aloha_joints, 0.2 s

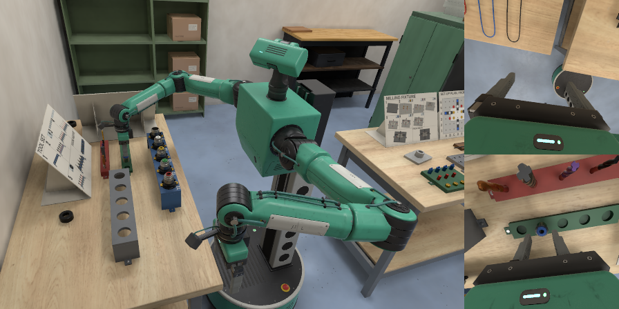R joints 80 55 -91 89 -96 81 -145, 626 -376 74, 0 0 -100, -1 -100 0, 44. L joints 8 99 4 108 103 -98 18, 437 548 306, 0 0 -100, 0 -100 0, 110. Torso joints 629. Base. Camera 640 980 960, -33 -76 -56, -94 34 9
[0.145, 1.735, 0.062, 1.883, 1.792, -1.715, 0.323, 1.00, 1.398, 0.962, -1.592, 1.556, -1.668, 1.405, -2.530, 0.40, 0.629, 0.000, 0.000, 0.000]

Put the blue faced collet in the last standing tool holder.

[0.143, 1.736, 0.063, 1.883, 1.793, -1.714, 0.322, 1.00, 1.390, 0.961, -1.594, 1.555, -1.676, 1.394, -2.528, 0.40, 0.629, 0.000, 0.000, 0.000]
